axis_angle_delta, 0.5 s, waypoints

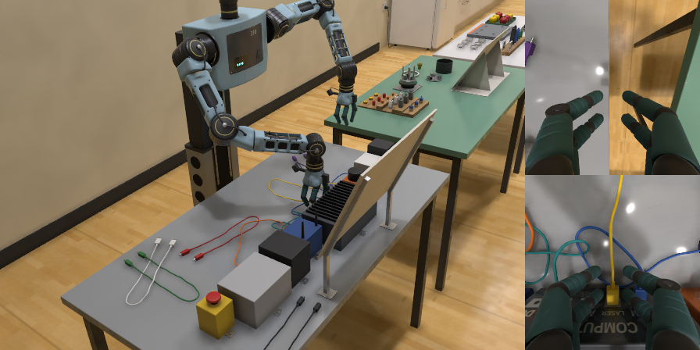R 477 -108 49, 0 0 -100, -1 100 0, 28, tips 19 -22 131, 19 21 131, -19 21 131, -19 -21 131. L 297 419 121, 0 0 -100, 0 100 0, 24, tips 19 20 131, 19 -20 131, -19 -21 131, -19 21 131. Base. Camera 1326 -1433 1051, -55 68 -49, 79 61 -6

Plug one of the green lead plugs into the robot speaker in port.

right position: -4.5 -6.6 3.5; rotation: 0.01 0.01 -1.00 24.1; gripper: 1.7; thumb: 0.0 0.6 -0.2; index: 0.0 -0.9 -0.3; middle: 0.0 -0.8 -0.3; ring: 0.0 1.0 -0.3
left position: 0.0 0.0 0.0; rotation: -0.86 -0.50 0.04 0.2; gripper: 2.4; thumb: 0.0 0.1 0.0; index: 0.0 0.0 0.0; middle: 0.0 0.0 0.0; ring: 0.0 0.0 0.0
base: 0.0 0.1 0.0
